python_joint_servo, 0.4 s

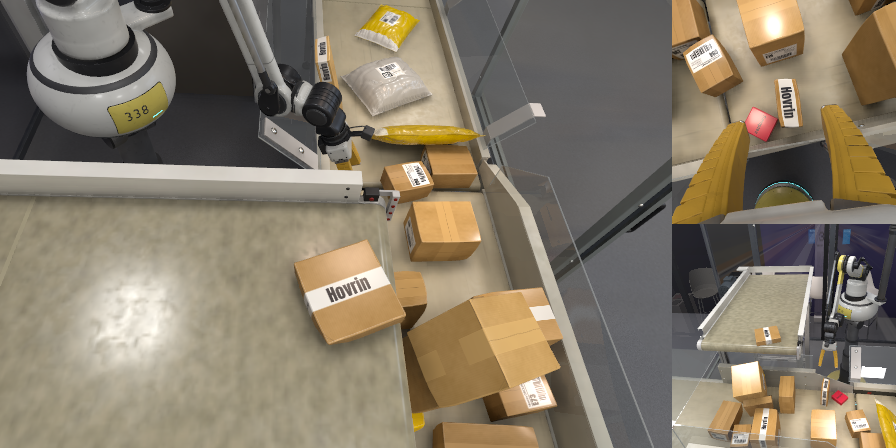R joints -24 62 159 7 67 -19, 618 296 298, 31 27 -91, 66 -75 0, 84. Torso joints 536. Camera 985 -318 1171, -30 45 -84, 73 67 10
arm.servo_j([-0.419, 1.088, 2.775, 0.131, 1.167, -0.326])
arm.gripper.move(0.084)
torso.move(0.536)

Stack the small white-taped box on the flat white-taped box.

arm.servo_j([-0.418, 1.133, 2.784, 0.130, 1.170, -0.326])
arm.gripper.move(0.083)
